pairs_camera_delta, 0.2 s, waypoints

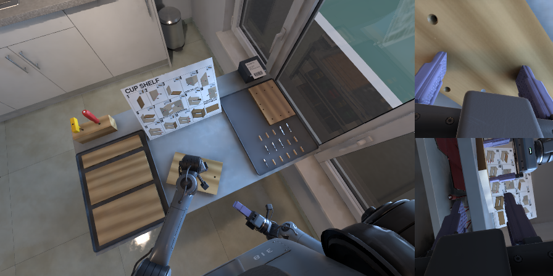R 139 317 837, -81 -56 19, 0 -33 -95, 51. L -59 168 866, 0 33 95, 92 -38 13, 94. Base. Camera 902, 0 -33 -94

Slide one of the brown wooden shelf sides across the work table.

R: position x=+1 y=+1 z=+0 | L: position x=+11 y=+16 z=+1 rotation rx=-0.2 ry=+0.1 rz=+0.0 | base forward=+0 left=+0 turn_left=+0.0
